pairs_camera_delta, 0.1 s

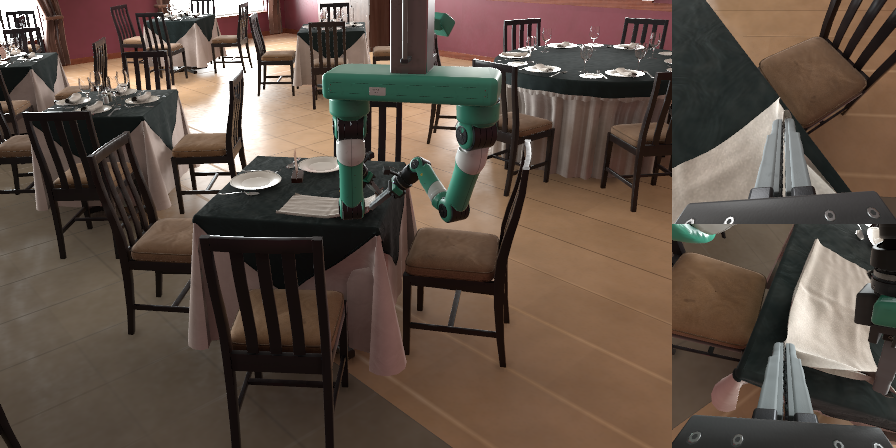R 140 -70 2373, -67 56 49, 5 -63 78, 2. L 166 -129 2510, 51 45 73, 72 24 -65, 2. Base. Camera 1757, -4 -91 -42

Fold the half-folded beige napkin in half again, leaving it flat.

R: position x=+11 y=-9 z=-8 rotation rx=+1.4 ry=-1.0 rz=-0.4 grip=-1 | L: position x=+11 y=-9 z=-7 rotation rx=+0.1 ry=+1.7 rz=+0.0 grip=-1
